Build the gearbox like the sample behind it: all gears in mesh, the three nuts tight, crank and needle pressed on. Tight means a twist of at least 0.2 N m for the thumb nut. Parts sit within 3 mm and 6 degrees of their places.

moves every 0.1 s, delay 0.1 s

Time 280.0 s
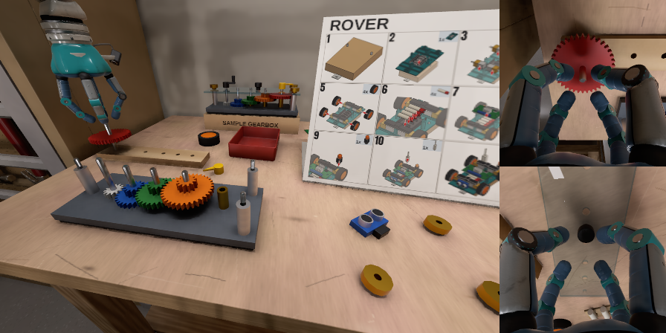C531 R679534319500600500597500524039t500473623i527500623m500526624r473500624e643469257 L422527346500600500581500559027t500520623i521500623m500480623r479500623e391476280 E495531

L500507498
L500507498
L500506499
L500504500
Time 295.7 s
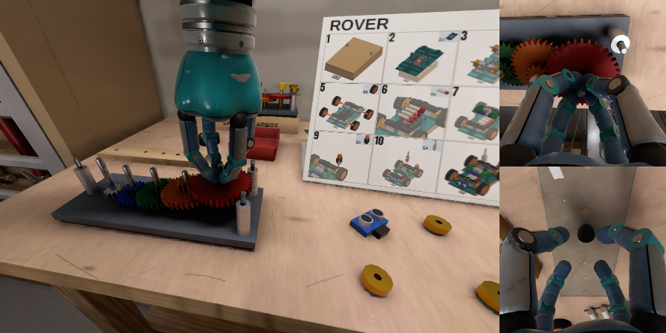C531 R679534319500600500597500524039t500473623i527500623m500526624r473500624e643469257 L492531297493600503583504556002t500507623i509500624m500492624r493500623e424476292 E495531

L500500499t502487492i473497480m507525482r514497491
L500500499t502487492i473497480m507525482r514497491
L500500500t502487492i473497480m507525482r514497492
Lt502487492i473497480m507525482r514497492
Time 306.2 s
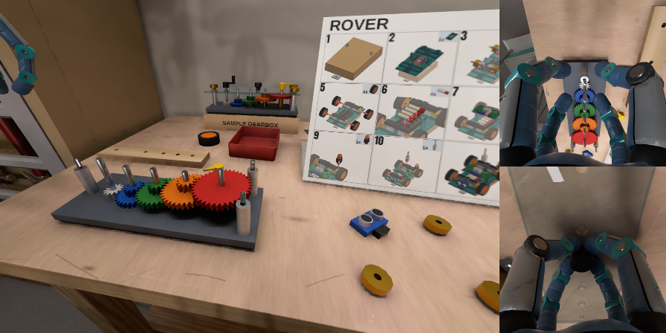C531 R680547320500600500597500524013t500487622i511500622m500514622r484500622e641476261 L423507308500600500442500581036t500525623i524500623m500475623r475500623e369462260 E495531

R500490500i466500468m500464469
R500486499i466500469
R501483498
R501482497
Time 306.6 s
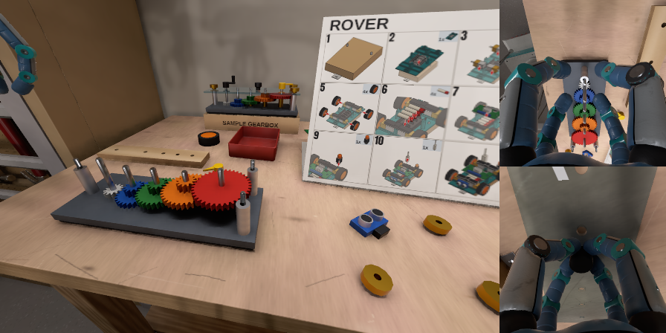C531 R679544320500600500597500524012t500488621i510500621m500513621r485500622e642475260 L423507308500600500442500581036t500525623i524500623m500475623r475500623e369462260 E495531

R502481497 L500498499
R502480497
R501481497
R501484497
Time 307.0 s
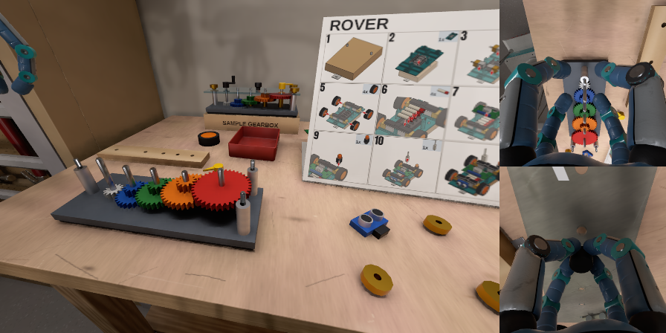C531 R680537319500600500597500524012t500488621i510500621m500513621r485500622e642471258 L423507308500600499442500581036t500525623i524500623m500475623r475500623e369462260 E495531

R500488498
R500492499
hold
hold
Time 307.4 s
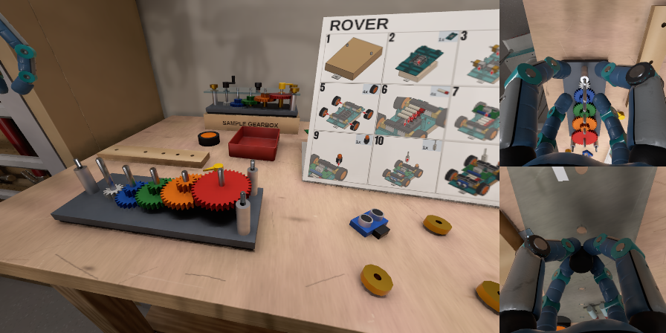C531 R680532319500600500597500524012t500488621i510500621m500513621r485500622e643469257 L423507308500600500442500581036t500525623i524500623m500475623r475500623e369462260 E495531

hold
R500496497500499500500
R501493495500498500500
R502489492500496500500
R503486489500493500500
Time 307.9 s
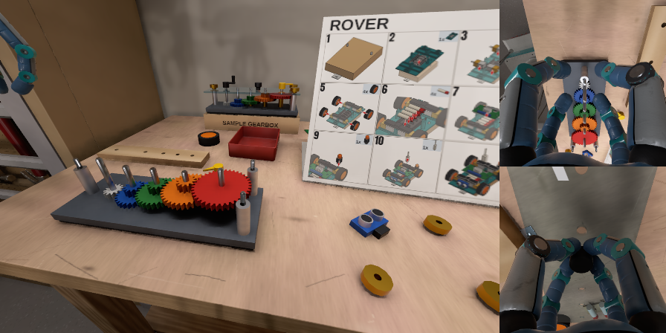C531 R681531318500600500597500526012t500488621i510500621m500513621r485500622e643468256 L423507308500600500442500581036t500525623i524500623m500475623r475500623e369462260 E495531

R504481485500490500500
R505479481500489500500
R505480480500488500500
R504482482500487500500
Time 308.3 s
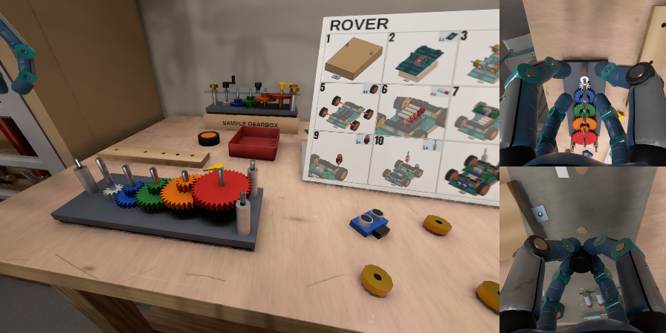C531 R682525312500600500592500539012t500488621i510500621m500513621r485500622e645463250 L423507308500600499442500581036t500525623i524500623m500475623r475500623e369462260 E495531

R502486484500485500500
R501489485500484500500
R499492486500483500500
R498494487500483500500i467500470
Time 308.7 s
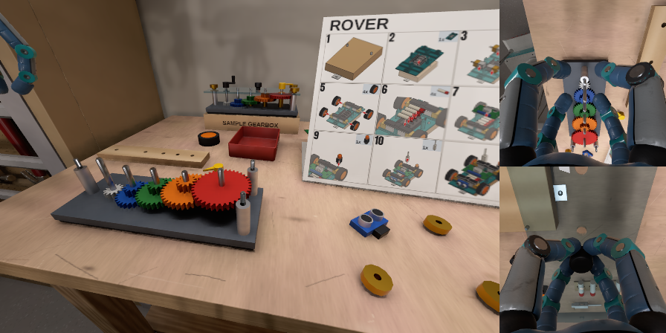C531 R684519305500600500582500558012t500488621i510500621m500513621r485500622e646457243 L423507308500600499442500581036t500525623i524500623m500475623r475500623e369462260 E495531

R498496487500483500500
R498496487500482500500
R497495487500482500500
R497495488500482500500
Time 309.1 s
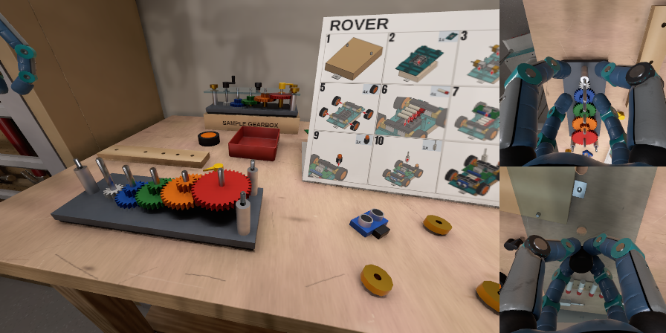C531 R683518299500600500563500578012t500488621i510500621m500513621r485500622e646452238 L423507308500600499442500581036t500525623i524500623m500475623r475500623e369462260 E495531

R498495488500482500500
R499496487500482500500
R499497487499482500500
R499496487500482500500
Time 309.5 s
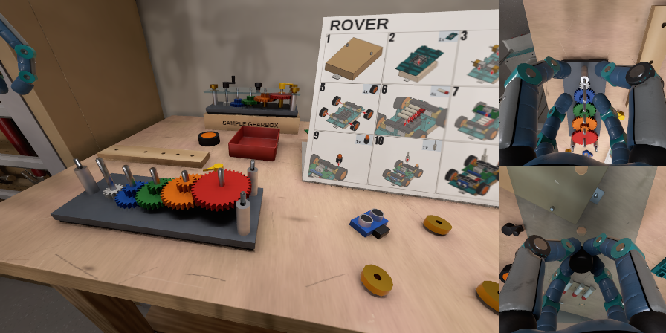C531 R682517294500600500539500592012t500488621i510500621m500513621r485500622e645448233 L423507308500600499442500581036t500525623i524500623m500475623r475500623e369462260 E495531

R498496488500482500500
R498496487500483500500
R497495488500483500500
R497495487500482500500e498493489
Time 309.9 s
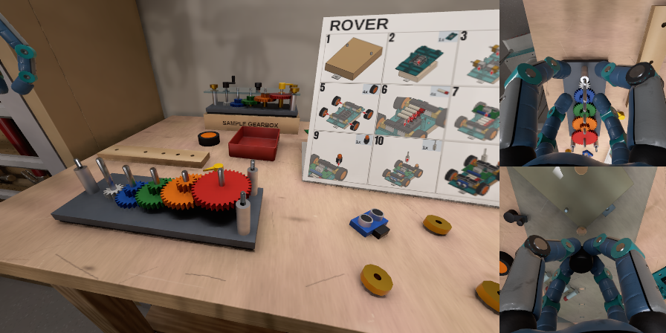C531 R681517289500600500513500599012t500488621i510500621m500513621r485500622e644443230 L423507308500600500442500581036t500525623i524500623m500475623r475500623e369462260 E495531

R498495488500482500500
R499496489500482500500
R499496488500482500500
R498496488500482500500
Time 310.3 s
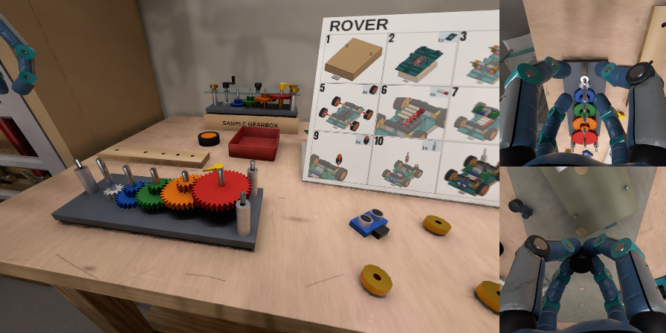C531 R680516284500600500486500599012t500488621i510500621m500513621r485500622e643441226 L423507308500600500442500581036t500525623i524500623m500475623r475500623e369462260 E495531

R498495487500482500500
R499495487500482500500
R498495488500482500500
R497496490500482500500i467500471
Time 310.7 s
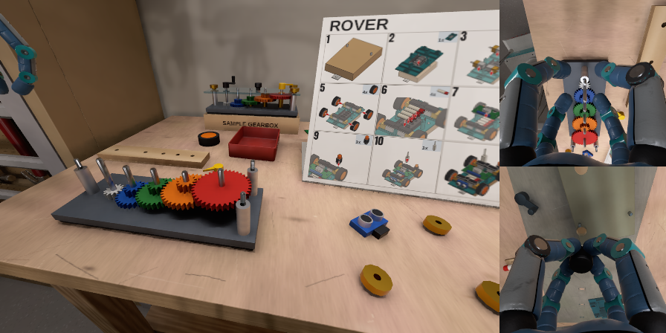C531 R679515279500600500459500591012t500488621i510500621m500513621r485500622e641438222 L423507308500600500442500581036t500525623i524500623m500475623r475500623e369462260 E495531

R495497493500482500500
R494497495500483500500
R494497497500483500500
R493497499500482500500
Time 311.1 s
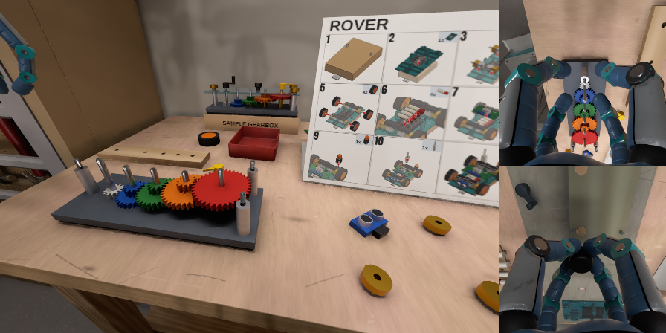C531 R677514276500600500436500577012t500488621i510500621m500513621r485500622e640436219 L423507308500600500442500581036t500525623i524500623m500475623r475500623e369462260 E495531

R493497500500482500500
R494497500500482500500
R494497499501482500500
R494497499501482500500
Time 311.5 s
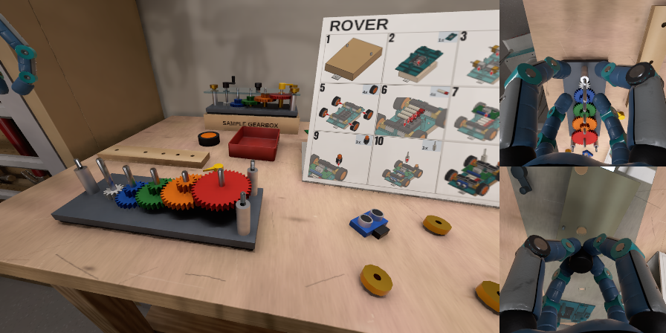C531 R674514276500600499418501557012t500488621i510500621m500513621r485500622e639435217 L423507308500600500442500581036t500525623i524500623m500475623r475500623e369462260 E495531

R493497499500482500500
R493497499500482500500
R494497500500482500500
R494497500500482500500
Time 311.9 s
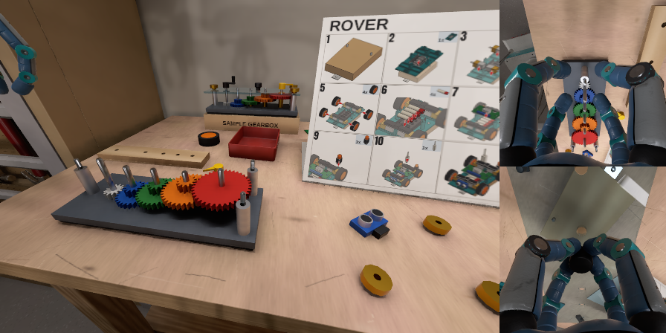C531 R672514276500600500405500532012t500488621i510500621m500513621r485500622e639435216 L423507308500600500442500581036t500525623i524500623m500475623r475500623e369462260 E495531

R493497499500482500500i468500472m501464468
R493497499500482500500
R493497499500482500500
R493498499500482500500
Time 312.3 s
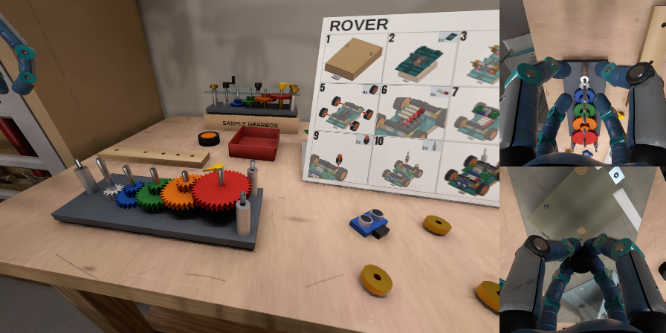C531 R669513276501600500400501505012t500488621i510500621m500513621r485500622e639434214 L423507308500600500442500581036t500525623i524500623m500475623r475500623e369462260 E495531

R493498500500483501500
R492497500500483501500
R490497500500483500500
R490497500500485500500
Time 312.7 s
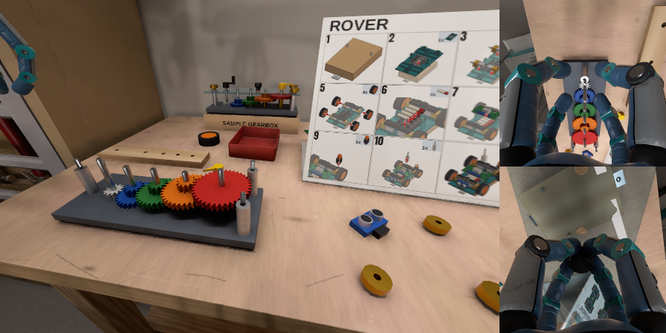C531 R666513276500600500402500478012t500488621i510500621m500513621r485500622e638434213 L423507308500600500442500581036t500525623i524500623m500475623r475500623e369462260 E495531

R493497500500491500500
hold
hold
hold
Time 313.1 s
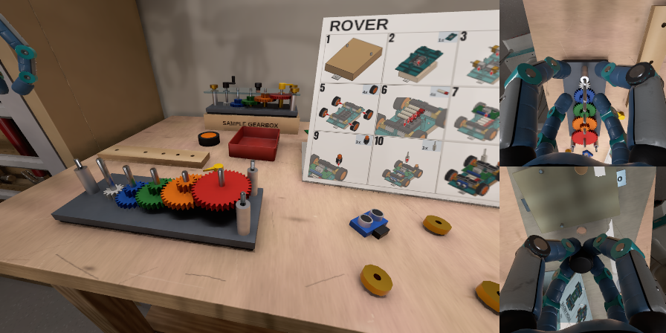C531 R663513276500600500407500464012t500488621i510500621m500513621r485500622e638434212 L423507308500600500442500581036t500525623i524500623m500475623r475500623e369462260 E495531

R488498501500496500500
R475498503500492500500
R467497505501492500500
R464497507501494500500
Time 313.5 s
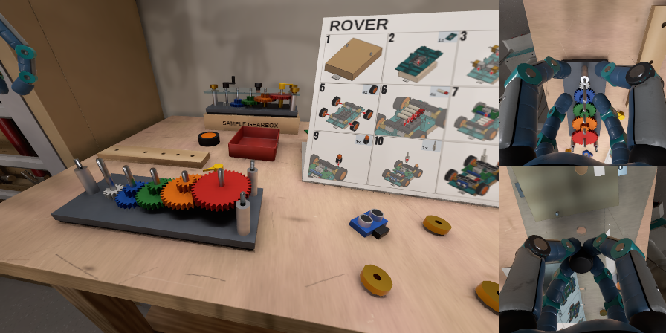C531 R656513277501600500410500457012t500488621i510500621m500513621r485500622e638434212 L423507308500600500442500581036t500525623i524500623m500475623r475500623e369462260 E495531

R461497507500495501500
R460497507500495501500
R459498507500495500500
R458498507500495500500
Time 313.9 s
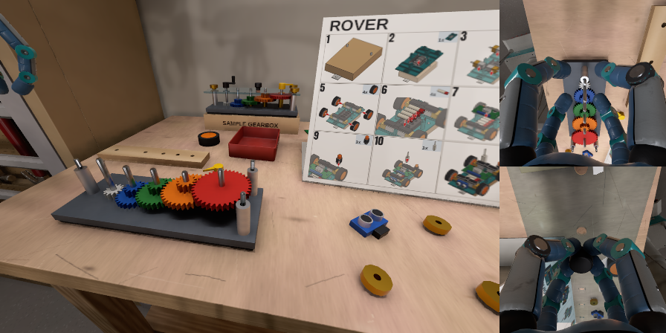C531 R639513280500600500413500450012t500488621i510500621m500513621r485500622e637433212 L423507308500600500442500581036t500525623i524500623m500475623r475500623e369462260 E495531

R459499507500495501500
R460499506500495501500
R460498505500496500500t500527479i468500473m501464468
R459498505500497500500
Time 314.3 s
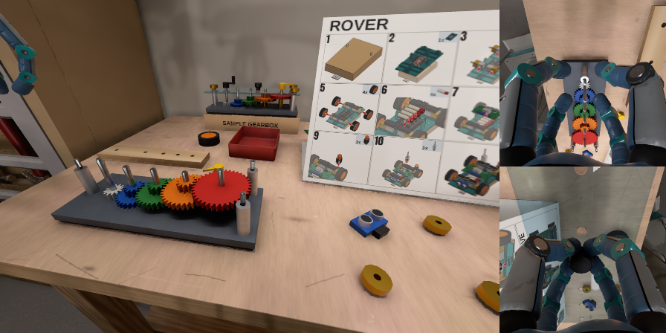C531 R621513283500600500418500443012t500488621i510500621m500513621r485500622e639435217 L423507308500600500442500581036t500525623i524500623m500475623r475500623e369462260 E495531

R460498505500498501500
R461499505500499501500
R461500505
R460500504
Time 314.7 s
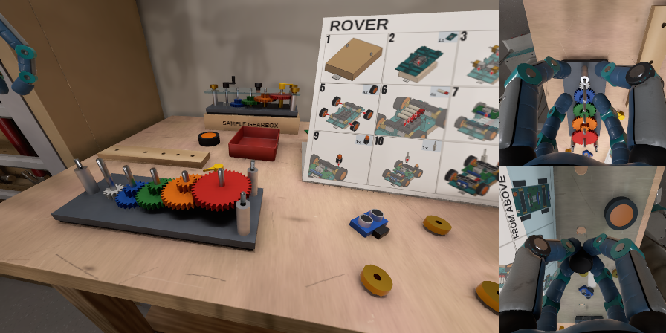C531 R603513286500600500419500441012t500488621i510500621m500513621r485500622e643440226 L423507308500600500442500581036t500525623i524500623m500475623r475500623e369462260 E495531

R460500505
R461499506
R461500507
R461500507
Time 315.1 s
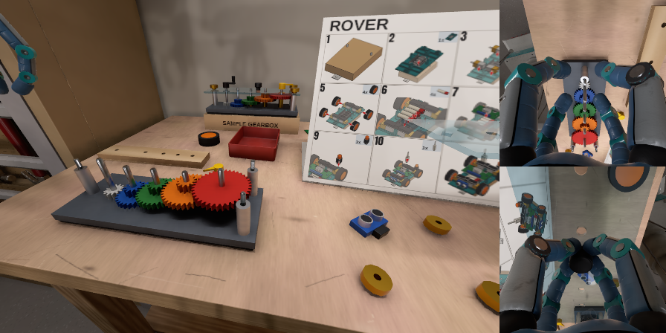C531 R586514288500600500419500441011t500488621i510500621m500513621r485500622e645451243 L423507308500600500442500581036t500525623i524500623m500475623r475500623e369462260 E495531

R460499506e484523549
R459499505
R459499505
R459499506
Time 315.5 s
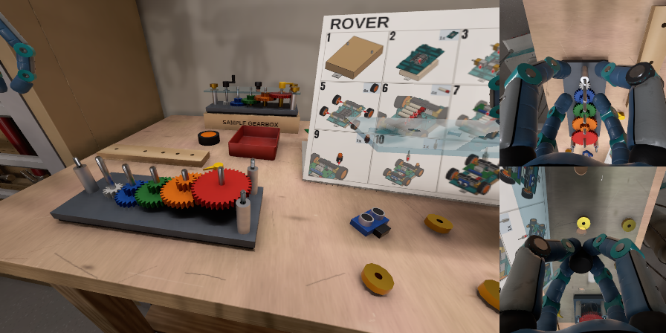C531 R568514291500600500419500441011t500488621i510500621m500513621r485500622e638462265 L423507308500600500442500581036t500525623i524500623m500475623r475500623e369462260 E495531

R460500507i469500474m501464468r538500467
R461500506
R461500504
R460500503
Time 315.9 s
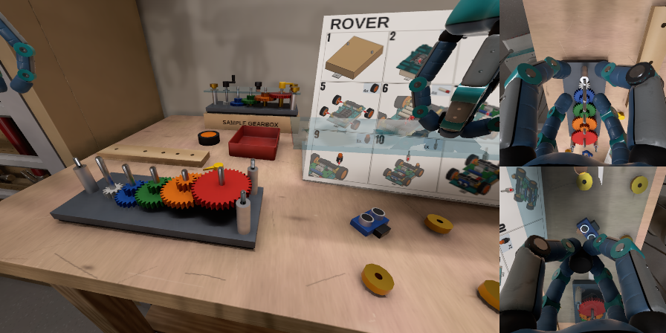C531 R551515294500600500419500442011t500488621i510500621m500513621r485500622e624469284 L423507308500600500442500581036t500525623i524500623m500475623r475500623e369462260 E495531

R461499504
R462498505
R463499504
R463499503
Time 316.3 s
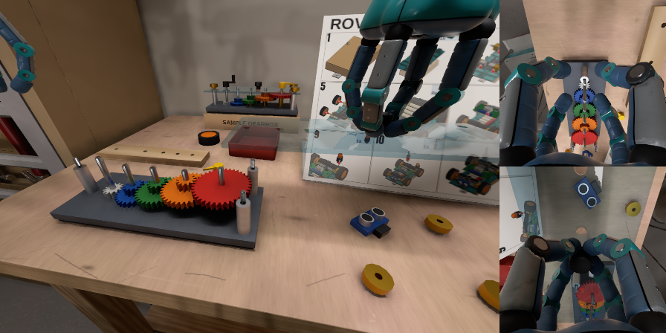C531 R534516296500600500419500442011t500488621i510500621m500513621r485500622e607471296 L423507308500600500442500581036t500525623i524500623m500475623r475500623e369462260 E495531

R463499503
R464499503
R466499502
R468497502
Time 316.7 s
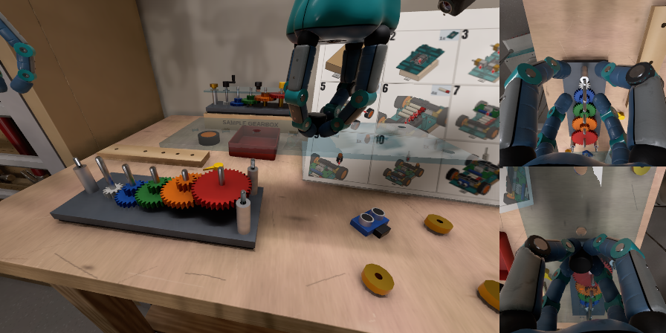C531 R518516298500600500419500442011t500488621i510500621m500513621r485500622e591472302 L423507308500600500442500581036t500525623i524500623m500475623r475500623e369462260 E495531

R468497502
R467497502
R466497501
R465497501
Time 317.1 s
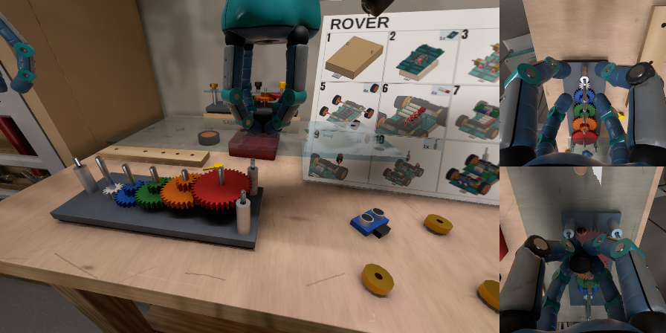C531 R503516299500600500419500441011t500488621i510500621m500513621r485500622e576472304 L423507308500600500442500581036t500525623i524500623m500475623r475500623e369462260 E495531

R465499500
R466500499
R468500500
R470499501
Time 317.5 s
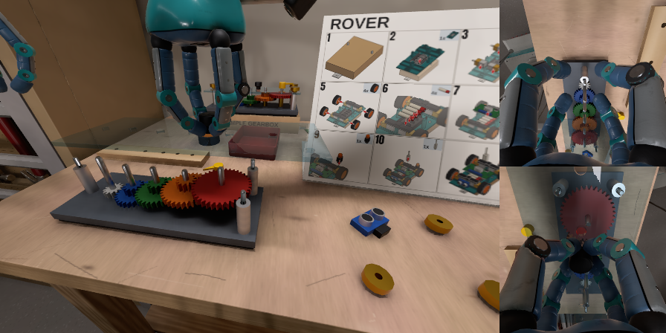C531 R488517300500600500419500442011t500488621i510500621m500513621r485500622e561472304 L423507308500600500442500581036t500525623i524500623m500475623r475500623e369462260 E495531

R474501501
R478503500i469499475m501464467
R484505500
R489506500
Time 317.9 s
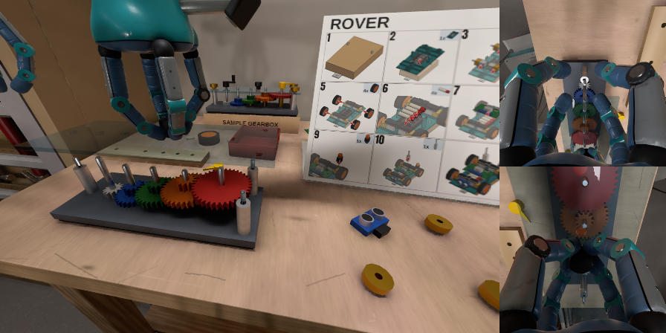C531 R477519300500600500419500441011t500488621i510500621m500513621r485500622e550472302 L423507308500600500442500581036t500525623i524500623m500475623r475500623e369462260 E495531

R492506499
R493505499
R495502500
R498500500
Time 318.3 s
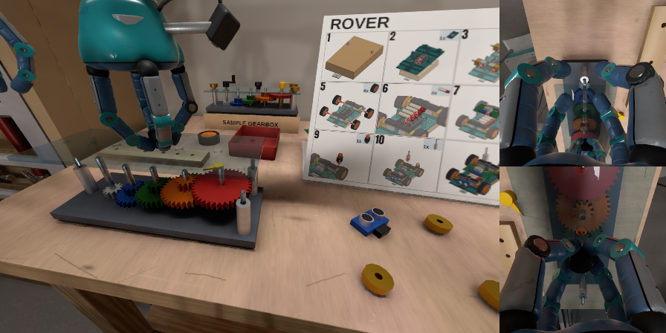C531 R474522301500600500419500441011t500488621i510500621m500513621r485500622e546473301 L423507308500600500442500581036t500525623i524500623m500475623r475500623e369462260 E495531

hold
hold
hold
hold
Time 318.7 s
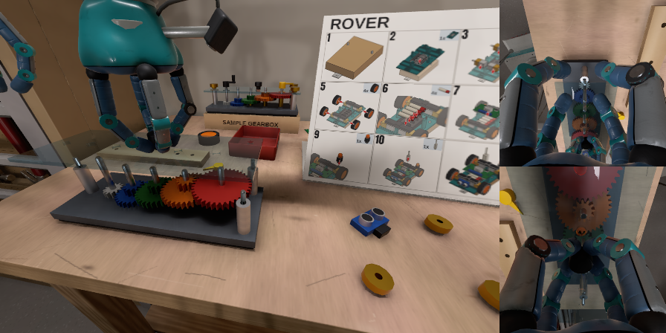C531 R473522301500600500419500441011t500488621i510500621m500513621r485500622e546474301 L423507308500600500442500581036t500525623i524500623m500475623r475500623e369462260 E495531

R501498499
R502499498501499500500
R502500498
R502500498
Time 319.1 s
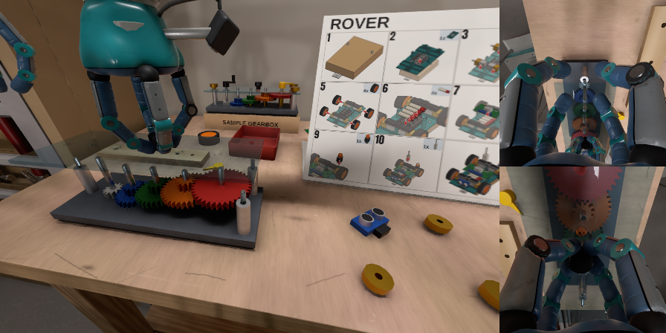C531 R474523300500600500419500441011t500488621i510500621m500513621r485500622e546474301 L423507308500600499442500581036t500525623i524500623m500475623r475500623e369462260 E495531

R502501498501500501500t500527478i470499476m501464467e503498501
R501502498
R501501497
R500501498
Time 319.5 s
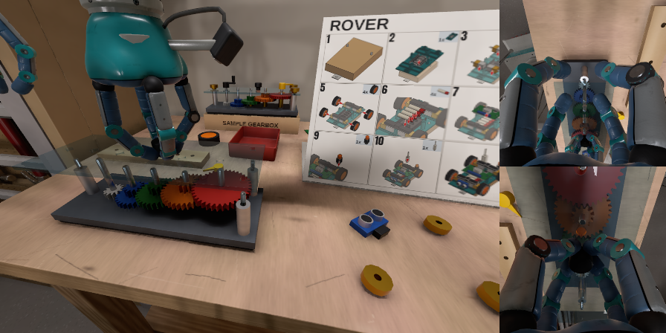C531 R474525300499600501419500441011t500488621i510500621m500513621r485500622e547474301 L423507308500600500442500581036t500525623i524500623m500475623r475500623e369462260 E495531

R500500499
R500500499
hold
R499498499
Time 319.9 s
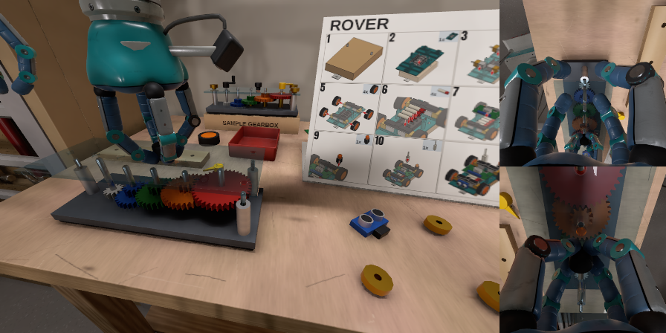C531 R474526300499600501419500441011t500488621i510500621m500513621r485500622e547475301 L423507308500600499442500581036t500525623i524500623m500475623r475500623e369462260 E495531

hold
hold
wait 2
R501498500
hold
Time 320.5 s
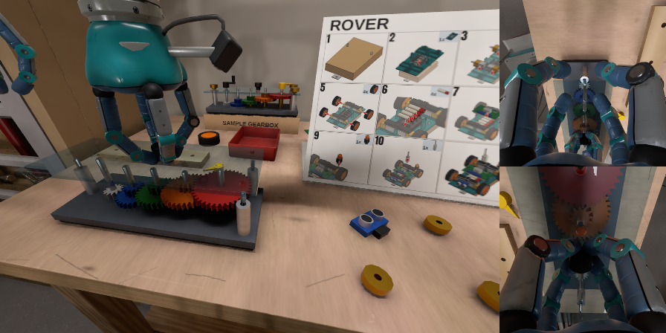C531 R474526300499600501419500441011t500488621i510500621m500513621r485500622e547475301 L423507308500600500442500581036t500525623i524500623m500475623r475500623e369462260 E495531

R500498499500501500500
R500498499
R500498499
R500499499
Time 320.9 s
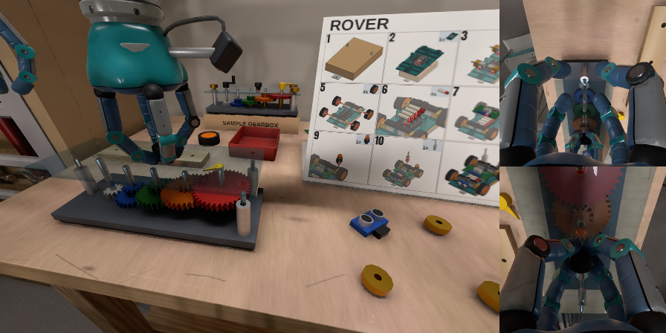C531 R474526300499600501419500441011t500488621i510500621m500513621r485500622e547475301 L423507308500600500442500581036t500525623i524500623m500475623r475500623e369462260 E495531

hold
R500499498
R500500499
R500500499
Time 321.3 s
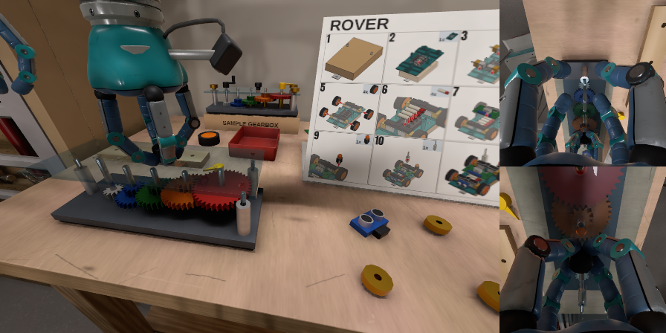C531 R474527300499600501419500441011t500488621i510500621m500513621r485500622e547475301 L423507308500600500442500581036t500525623i524500623m500475623r475500623e369462260 E495531

R500500499
hold
R501499499
R501499499i470499477m501464467
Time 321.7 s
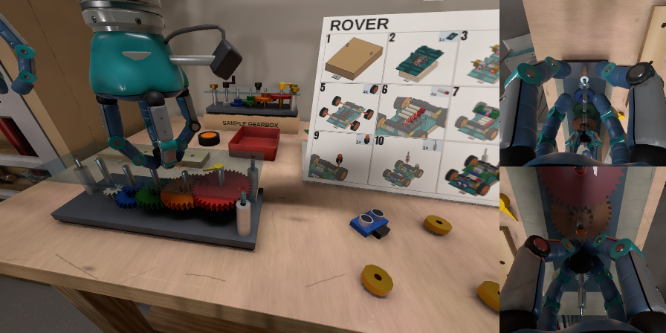C531 R474527300500600501419500441011t500488621i510500621m500513621r485500622e547476301 L423507308500600500442500581036t500525623i524500623m500475623r475500623e369462260 E495531

hold
hold
hold
R499498499
hold
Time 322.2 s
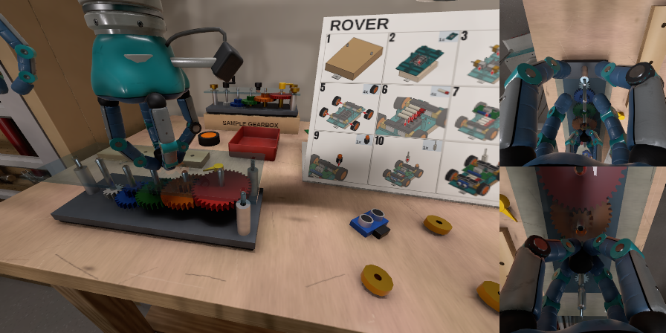C531 R474528300499600501419500441011t500488621i510500621m500513621r485500622e547476301 L423507308500600500442500581036t500525623i524500623m500475623r475500623e369462260 E495531

R500499500
R501499500
R501500500
hold
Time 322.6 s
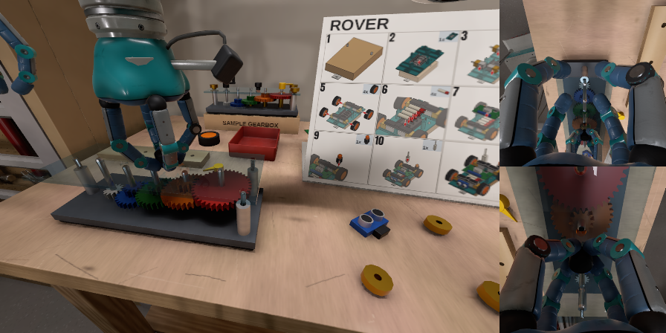C531 R474528300499600501419500441011t500488621i510500621m500513621r485500622e547476301 L423507308500600500442500581036t500525623i524500623m500475623r475500623e369462260 E495531

R500500499
hold
R500500499
R500500499
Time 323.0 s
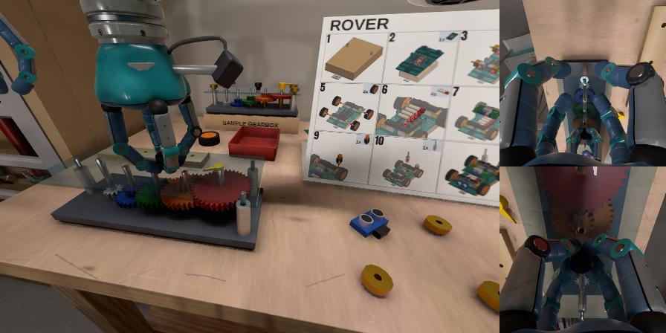C531 R474529300499600501419500441011t500488621i510500621m500513621r485500622e547477301 L423507308500600500442500581036t500525623i524500623m500475623r475500623e369462260 E495531

hold
R500499499i471499478m501464467r538499467
R500500500
R500500500
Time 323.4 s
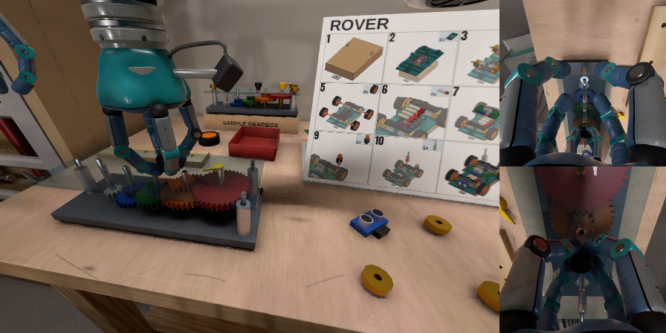C531 R474530300499600501419500441011t500488621i510500621m500513621r485500622e547477301 L423507308500600500442500581036t500525623i524500623m500475623r475500623e369462260 E495531

R500500499
hold
R500500500
R500501500
R500501499
hold
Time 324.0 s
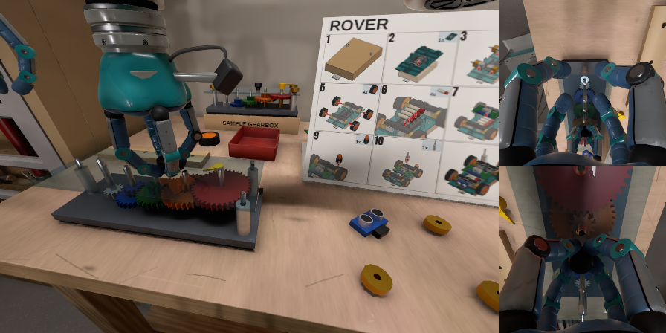C531 R474531300499600501419500441011t500488621i510500621m500513621r485500621e547478301 L423507308500600500442500581036t500525623i524500623m500475623r475500623e369462260 E495531

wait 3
R500501498
hold
hold
R500501497
hold
hold
Ri471499478m501464466r538499467
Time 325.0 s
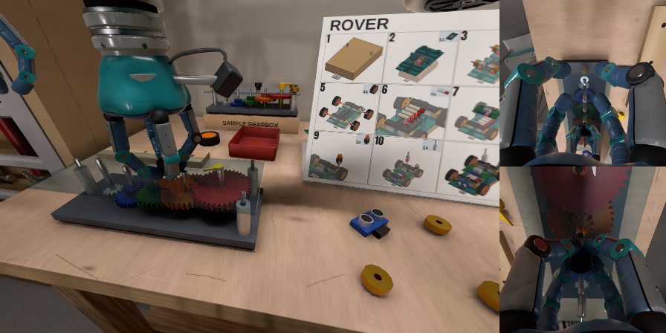C531 R474532300499600501419500441011t500488621i510500621m500513621r485500621e547478301 L423507308500600499442500581036t500525623i524500623m500475623r475500623e369462260 E495531

R501497499
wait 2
R500498499t500522485i477499485m501470477r531499477
Rt500508496i492500496m500488494r512500494
Rt500499500i501500500m500501500r499500500
Rt500498500i502500500m500502500r498500500
Rt500497500i503500500m500503500r497500500
Rt500496500i504500500m500503500r497500500
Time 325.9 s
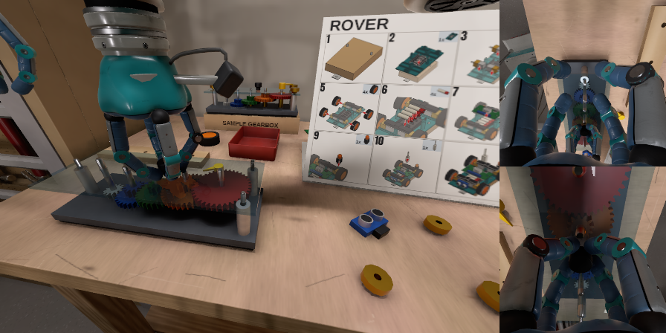C531 R474531300500600501419500441016t500486622i512500622m500515622r482500622e547478301 L423507308500600500442500581036t500525623i524500623m500475623r475500623e369462260 E495531

Rt500490501i513500501m500510501r491500501
Rt500488501i516500501m500511501r490500501
Rt500490501i511500501m500512501r490500501
R500499499t500493501i508500501m500509501r492500501
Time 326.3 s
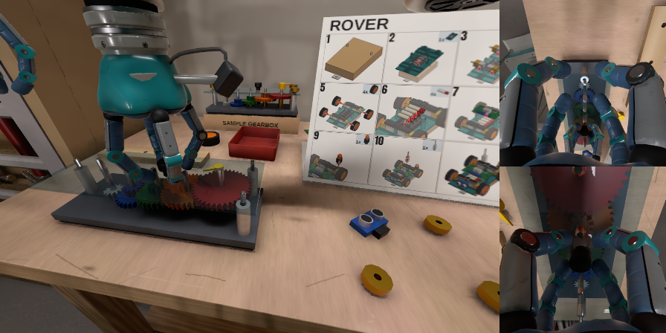C531 R474531300499600501419500441035t500475622i523500622m500524622r474500623e547478301 L423507308500600500442500581036t500525623i524500623m500475623r475500623e369462260 E495531

Ri504500501m500505501r496500501
Rt500507498i491500497m500490497r511500497
Rt500519493i476500489m500474489r527500489
Rt500528485i464500477m500462477r538500477
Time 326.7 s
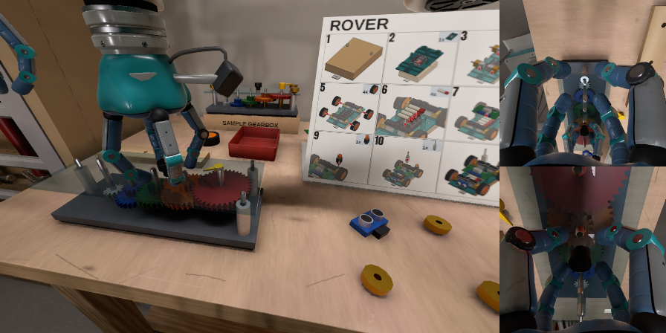C531 R474531300499600501419500441035t500476622i522500621m500524621r476500622e547478301 L423507308500600500442500581036t500525623i524500623m500475623r475500623e369462260 E495531

Rt500495503i508500504m500507504r493500503
R501495499t500488505i516500507m500513506r489500504
R501491499t500486505i518500507m500515506r488500504
R501485499t500494502i509500503m500508502r494500502
